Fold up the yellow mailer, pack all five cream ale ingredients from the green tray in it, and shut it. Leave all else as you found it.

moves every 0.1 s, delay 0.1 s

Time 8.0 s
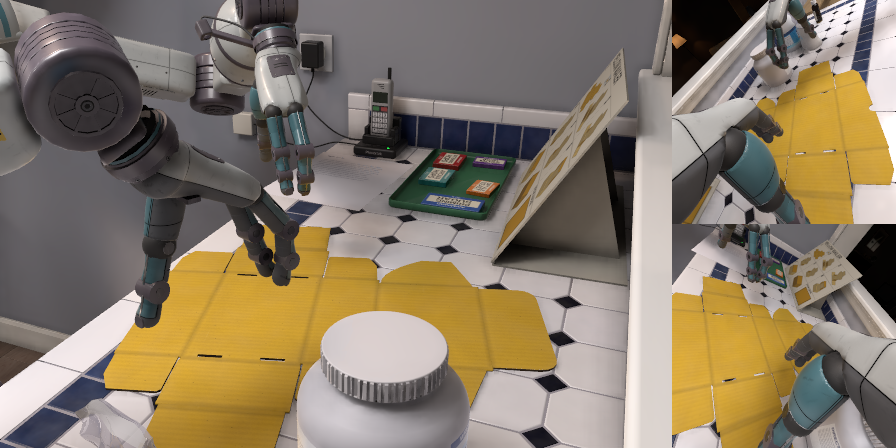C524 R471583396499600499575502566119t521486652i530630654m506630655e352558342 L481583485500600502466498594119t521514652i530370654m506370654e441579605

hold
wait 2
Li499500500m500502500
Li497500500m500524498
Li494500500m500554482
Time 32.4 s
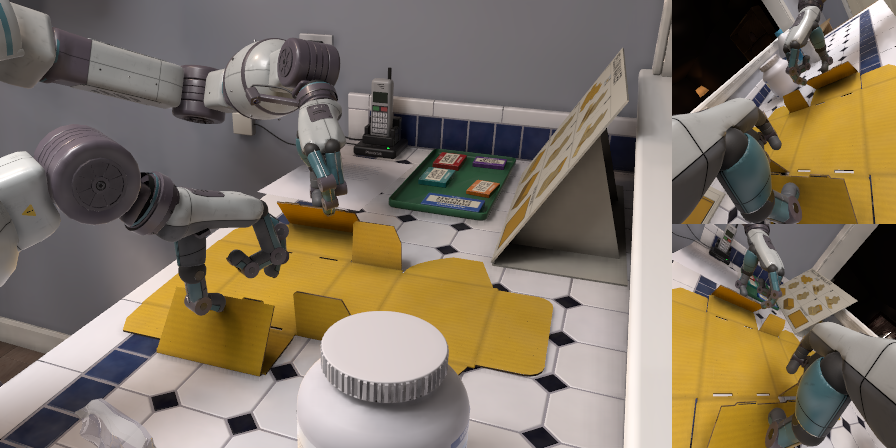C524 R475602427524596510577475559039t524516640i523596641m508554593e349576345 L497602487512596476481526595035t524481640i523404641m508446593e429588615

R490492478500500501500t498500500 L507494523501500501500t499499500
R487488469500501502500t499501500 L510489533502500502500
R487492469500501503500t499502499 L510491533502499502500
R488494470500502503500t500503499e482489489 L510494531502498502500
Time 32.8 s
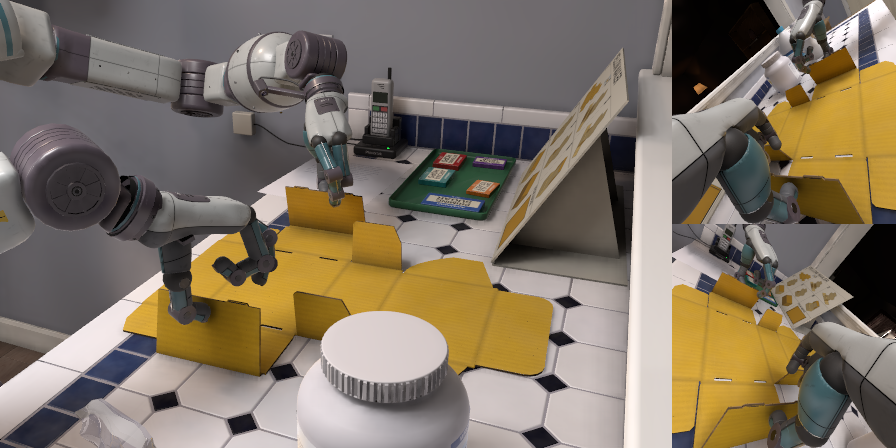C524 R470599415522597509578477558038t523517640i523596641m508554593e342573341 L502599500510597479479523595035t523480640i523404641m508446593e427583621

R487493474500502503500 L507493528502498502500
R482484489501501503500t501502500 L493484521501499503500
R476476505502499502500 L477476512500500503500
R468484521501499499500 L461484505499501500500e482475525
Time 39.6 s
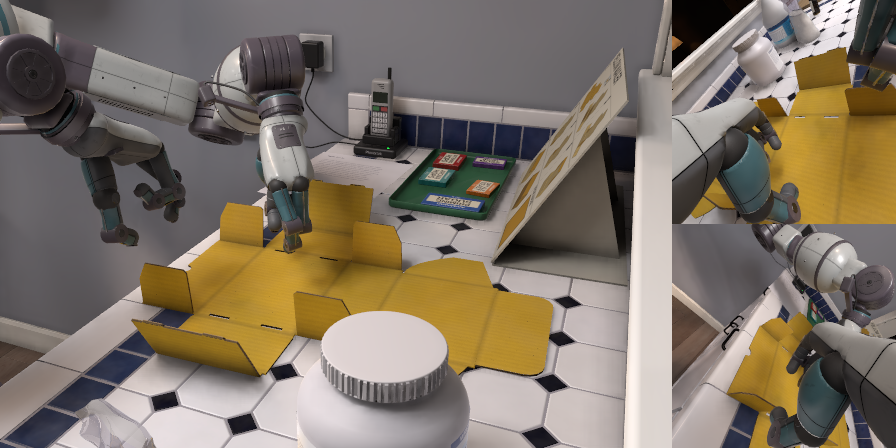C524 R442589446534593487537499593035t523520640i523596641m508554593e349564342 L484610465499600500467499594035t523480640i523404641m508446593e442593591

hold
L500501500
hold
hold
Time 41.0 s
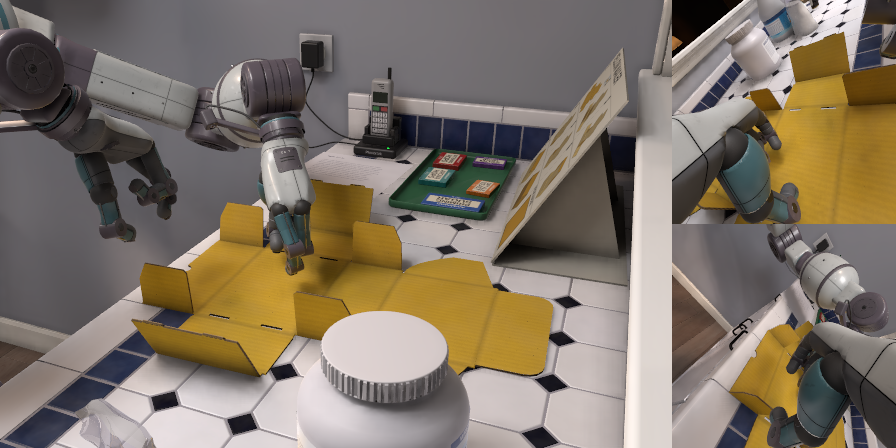C524 R442589446534593487536500593039t523518642i523600645m508554597e349564342 L483611466500600500467500594035t523480640i523404641m508446593e441594591

Rt498474511i504528509m497550555
Rt497476505i506521503m498565544
Rt500486500m500551519
Rt500495500m501526502
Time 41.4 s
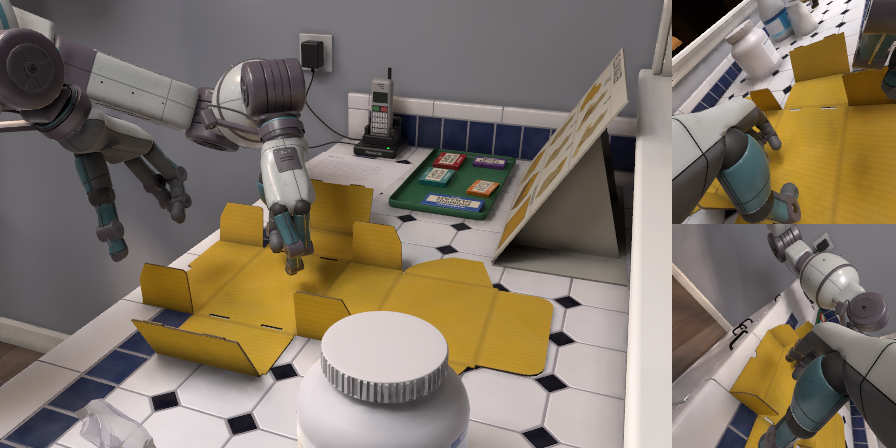C524 R442589446534593487536500593112t522489652i529627654m506616655e349564342 L483611466500600500467500594035t523480640i523404641m508446593e441594591

Rt500497499i501503499m500514499
Rt499498500m500509500
hold
R500502500t500506501i500499500m500496500 Lt499502503i499498503
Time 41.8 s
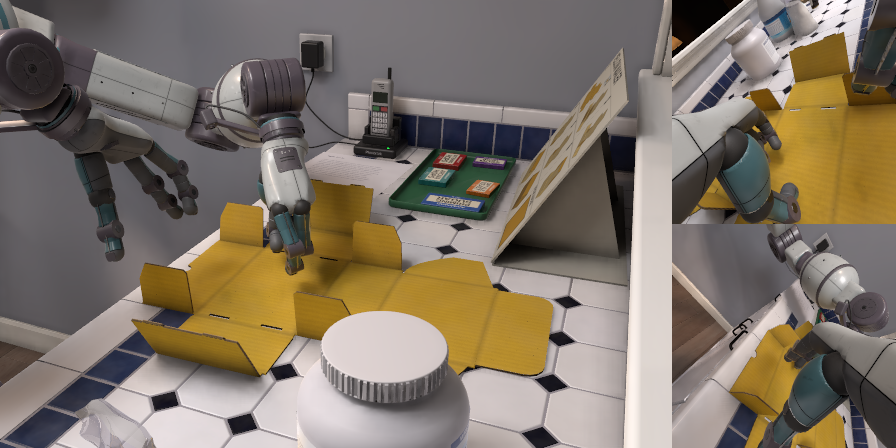C524 R442589446534593487536500593119t521486652i530627654m506630654e349564342 L483611466500600500467500594035t523480640i523404641m508446593e441594591

R500508499t500509501i500495500m500491500 L500502500t498505508i499498507
R499514499t500512501i500493500m500489500 Lt499506511i499495511
R499516499t500511501i500494499m500489500 L501503499t497505509
R500516499m500489500 L501503499t499503505i500498505
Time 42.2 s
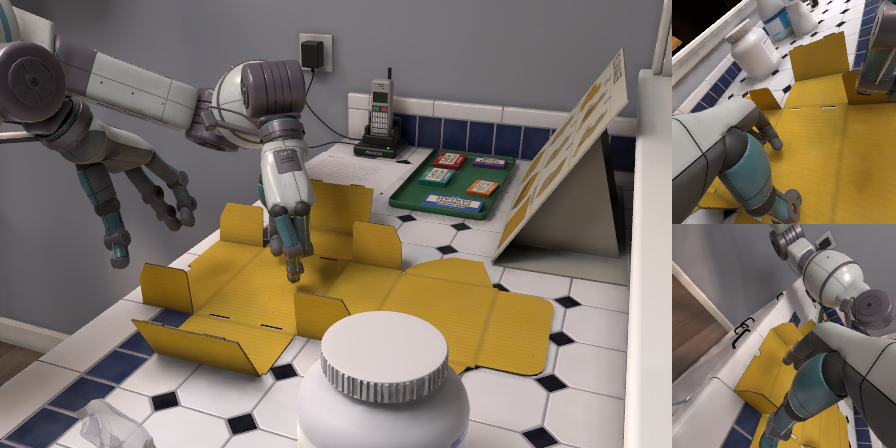C524 R441594446534593487536500593098t521499655i529617656m506618654e348567342 L484612465500600500467500594045t521487651i522398653m508446593e441595591

R500515500i501495499m500489500 L500503500t503501501i500497502
R500515500t500502498i501493499m500489500e497504500 L500503501t503501500
R500514500t500505499i500491499m500489500 L500505501
R500515500t500508500i500490500m500489500 L500508500t498501500
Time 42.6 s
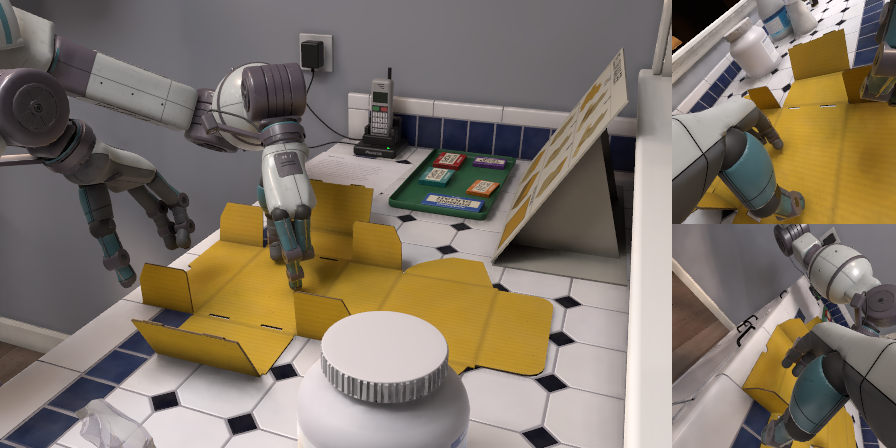C524 R441600446534593487536500593081t522505653i530608654m506603654e347569342 L484613466500600500467500594048t523489653i522395655m508446593e441595592

R500515500t500510500i500490500m500490500 L500509500
R500514500t500511500i500489500m500490500 L500511500
R501509500t500511500i500489500m500489500 L500512500i500499500
Rt500511500i500489500m500489500
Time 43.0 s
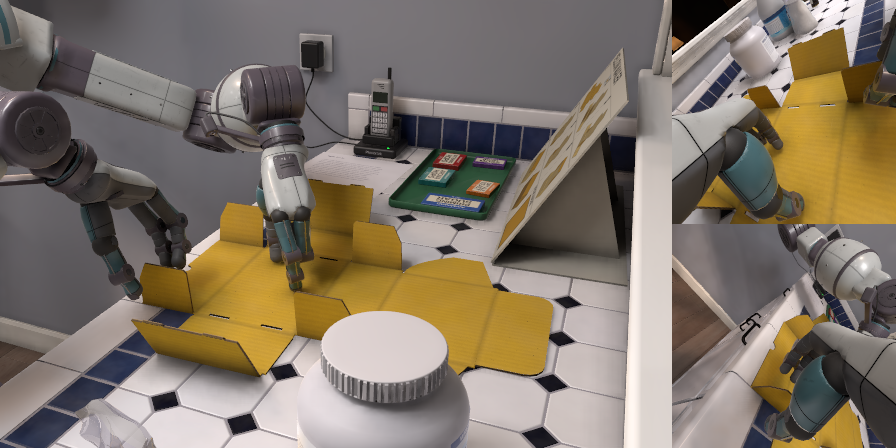C524 R441605446534593487536500593055t522517653i530595654m506590654e346572342 L483614465500600500467500594048t522489653i521395654m508446593e440595592

Rt500510500i500490500m500495500 Lt499501501
Rt500510500i500494500m500496500 L501512500
Rt500510500i500496500
Rt500504500i500496500 Lt498501501
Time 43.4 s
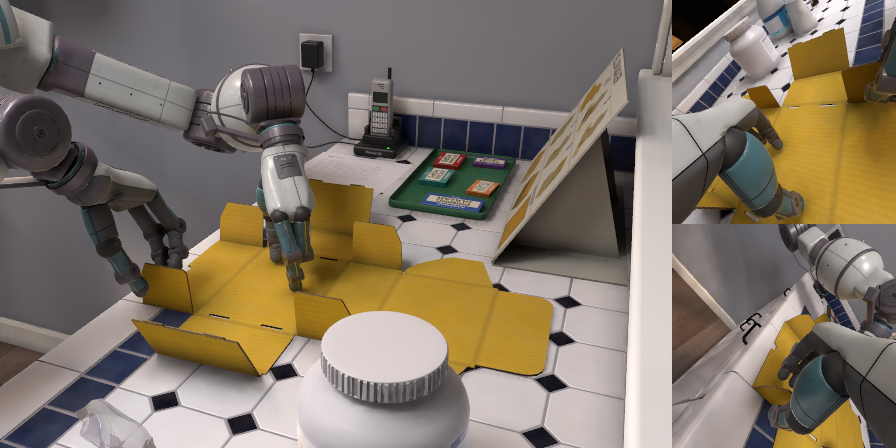C524 R441605446534593487536500593034t522530653i530585654m506583654e346572342 L483614465500600500467500594048t522489653i521396654m508446593e441595591

R503501499t500504500 Lt498501500i501498501
Rt500503499m500499500
Rt500509498i500496499m500497499 Lt498502500
Rt500501500i500501500m499500500 Lt498502500
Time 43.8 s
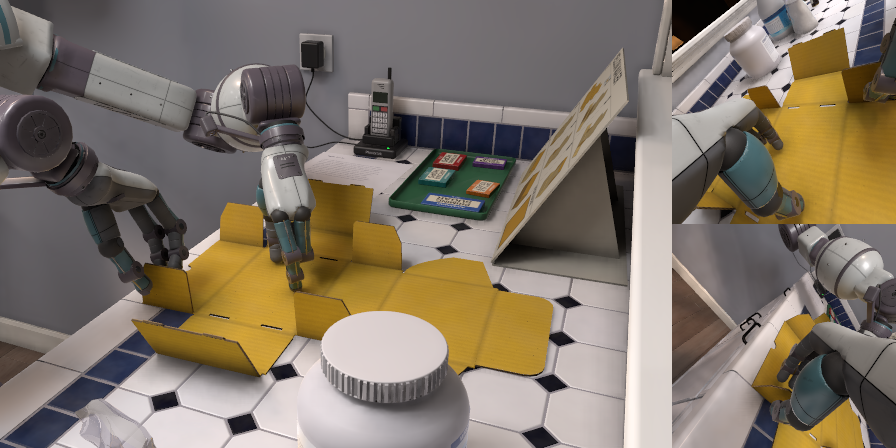C524 R441605446534593487536500593023t522537652i530580654m506580654e346572342 L483613465500600500467500594048t522489654i521396655m508446593e441595592

R502501499t500503500i500498500m500499500 Li501497500
Rt499496501i500502501m500501501
Rt500501500i500498500m500497500
Rt500503500i500496500m500495500 Lt497502499
Rt500504500i500495500m500495500 Li501496500
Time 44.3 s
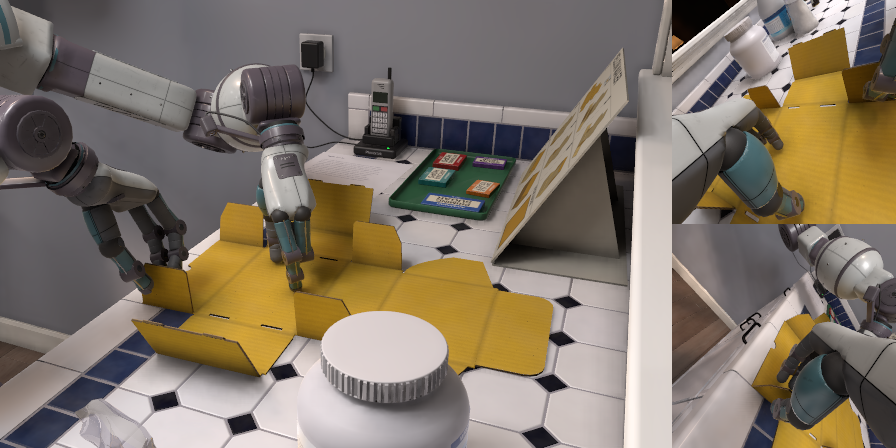C524 R441605446534593487536500593019t522538653i530578654m506577654e346572342 L483614465500600500467500594048t522489653i521396655m508446593e441595592

Rt500503500i500496500m500495500 Lt497503499
Rt500503500i500495500m500495500
Rt500503500i500495500m500495500
Rt499503500i500495500m500495500 Li501496500
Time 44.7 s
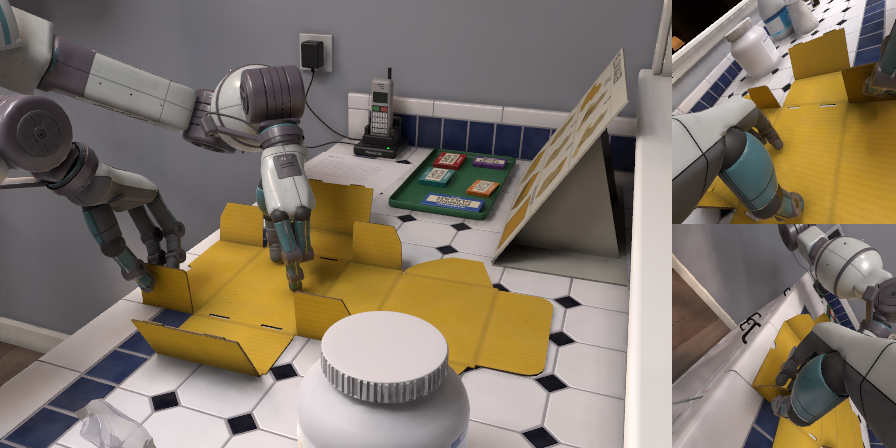C524 R441605446534593487536500593011t522541653i530573655m506572655e346572342 L483614465500600499466501594048t522489653i521395655m508446593e440596592

Rt499503500i500495500m500495500
Rt500503500i500495500m500495500
Rt500504500i500495500m500496500 Lt497503501i501495500
Rt500504500i500496500
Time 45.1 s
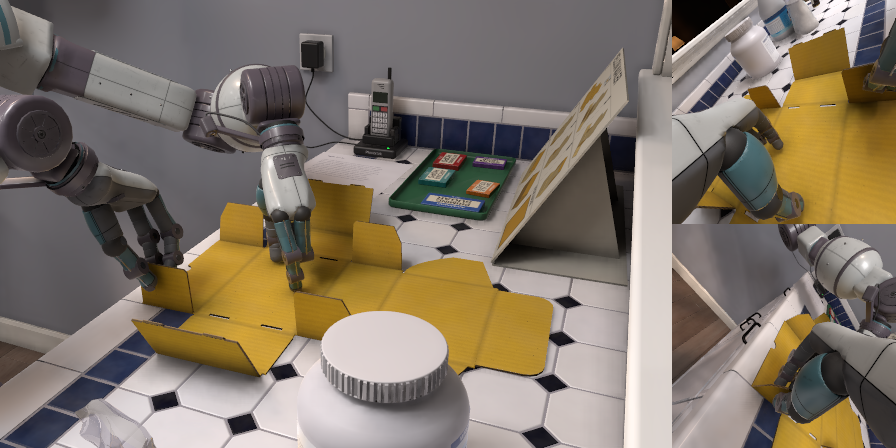C524 R441605446534593487536500593002t521544653i530567655m506566655e346572342 L483614465500600499466501594048t522489653i521395655m508446593e440596592

Rt500501500i500499500 Lt496503501
Rt501507497i500495497m500497498
Rt502515495i499490496m500494497
Rt502519493i499488495m501493496 Lt498502499i500499500
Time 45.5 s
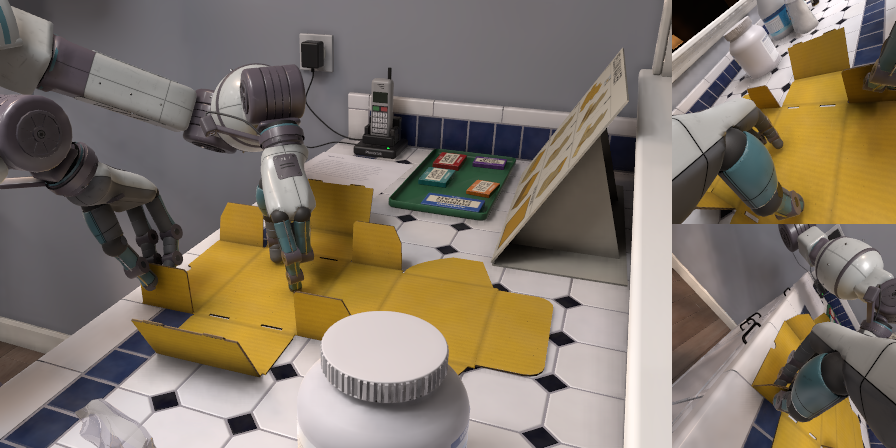C524 R441605446534593487536500593000t522546653i530565654m505565654e346572342 L483614465500600500466500594049t521489654i522394655m508446593e441595591

Rt502517494 Lt500497499i500505500m500500499
R506497499501500503500t502518494i500488495m501493497 Lt500493499i500509500m500501496
R512492498503500508500 Lt500491500i500510500
R517489496504500512500 Lt501493500i501507500m501500496
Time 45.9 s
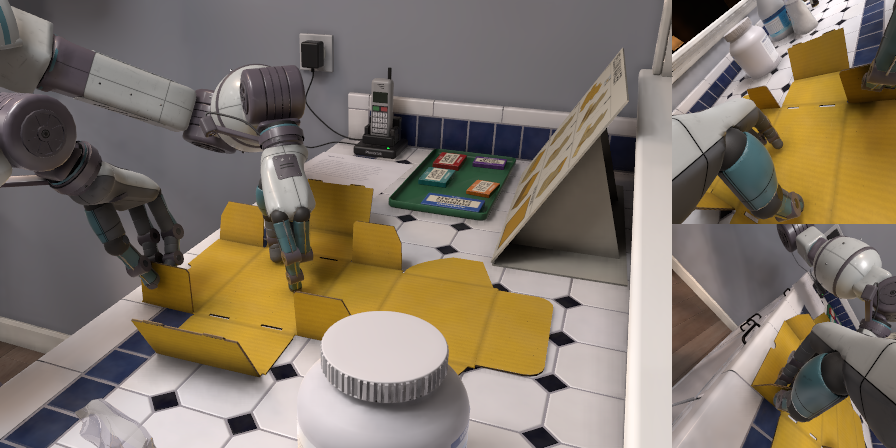C524 R443604446529595489536500593000t522547653i530565654m506565655e348571343 L483614465500600500467500594048t521489653i521395654m508447589e441596592

R520490495504500513500 Lt500495500i501505500m501500496
R521491493504501512500 Lt500496500i501503500m500500496
R521492492504501512500 Lt500498500m500499498
R522493492505500512500 Lt499499501i500501501m500499500
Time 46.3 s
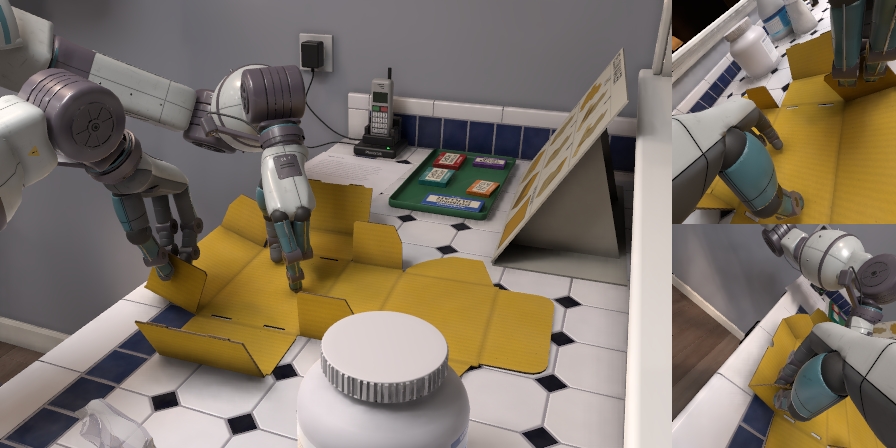C524 R449601444511599496536500593000t522546653i530564654m506565655e356569347 L484614465500600500467500594046t522488653i521396654m509446585e441595592

R523495492505500512500e520494511 Lt499500501m500499502
R523497492504500511500 Lm500500503
R523500492504500511500i499490496m500492495 Li501500500m500500503
R523503492504500512500 Lt499502500m500500503
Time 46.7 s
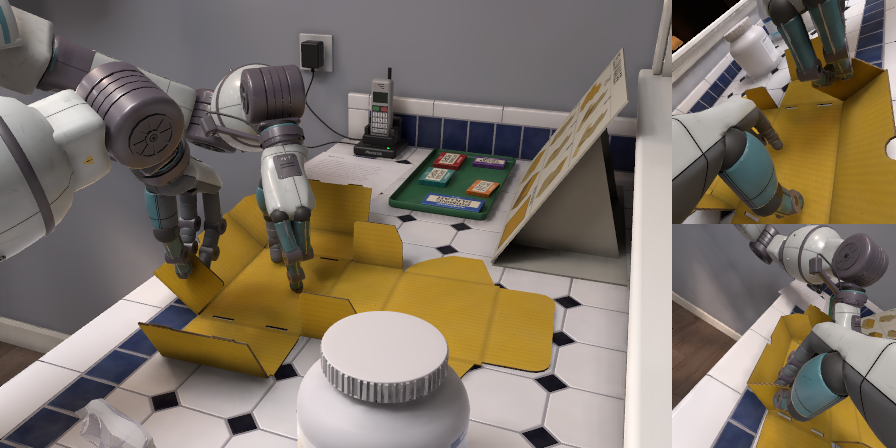C524 R456599441494600503535499594000t522546653i530564654m506565655e364568351 L484614465500600500467500594046t522487653i520395655m509446588e441595591

R523505492504501512500
R521508493503501510500 Lm500500502
R519510494502500508500
R516511494501500506500
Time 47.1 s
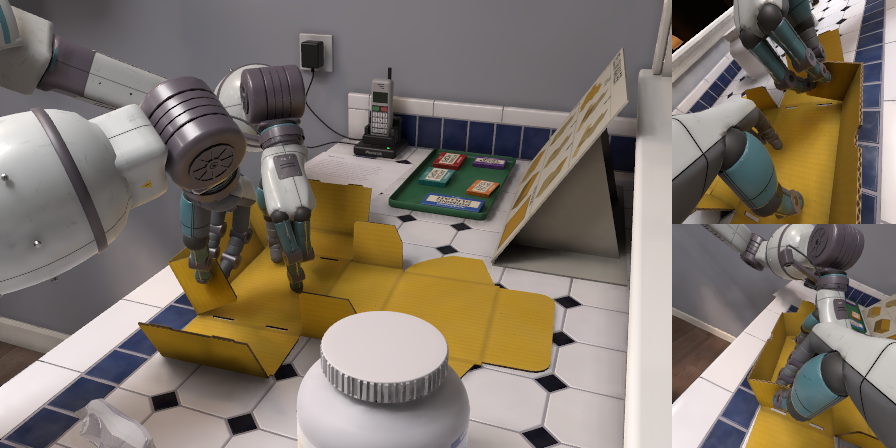C524 R463600438478597509535499593000t523546653i530564654m505565655e372569358 L484614465500600500467500594046t522487653i520395654m509446590e441595591

R515513495501500506500 Lm500500501
R514513495502501506500
R514514496502500506500t499518493i500491496m501492496
R511512496501500504500
